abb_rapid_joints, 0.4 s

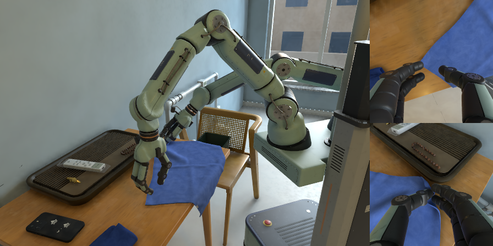R joints -71 87 -11 50 33 26 36, 349 635 789, 6 70 -71, 100 -9 0, 0, tips 0 -7 177, 15 8 179, -15 11 179. L joints 62 19 -47 99 11 58 -18, -19 762 823, 1 0 -100, 45 -89 0, 34, tips 0 29 177, 15 -27 178, -15 -28 178. Torso joints 399. Camera -782 873 1384, 87 -26 -41, -30 -95 -4
T_ROB_R: MoveAbsJ [-70.6,87.3,-10.6,49.7,33.2,26.4,35.7], vmax, fine, tool0;
T_ROB_R: g_MoveTo 0.0;
T_ROB_R: Set_thumb [0.0,-7.2,176.9];
T_ROB_R: Set_index [15.2,8.5,178.7];
T_ROB_R: Set_middle [-15.2,11.0,179.2];
T_ROB_L: MoveAbsJ [62.3,19.4,-47.4,99.2,10.6,58.5,-18.2], vmax, fine, tool0;
T_ROB_L: g_MoveTo 33.6;
T_ROB_L: Set_thumb [0.0,28.6,176.6];
T_ROB_L: Set_index [15.2,-27.5,178.3];
T_ROB_L: Set_middle [-15.2,-27.6,178.2];
Set_torso [399.3];

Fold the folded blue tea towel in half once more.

T_ROB_R: MoveAbsJ [-70.7,87.4,-10.6,49.5,33.2,26.5,35.8], vmax, fine, tool0;
T_ROB_R: g_MoveTo 0.2;
T_ROB_R: Set_thumb [0.0,8.8,169.4];
T_ROB_R: Set_index [15.2,-4.8,172.7];
T_ROB_R: Set_middle [-15.2,-3.4,173.2];
T_ROB_L: MoveAbsJ [62.3,20.8,-47.1,99.9,12.4,56.6,-17.0], vmax, fine, tool0;
T_ROB_L: Set_thumb [0.0,28.5,176.7];
T_ROB_L: Set_index [15.2,-27.3,178.5];
T_ROB_L: Set_middle [-15.2,-27.4,178.2];
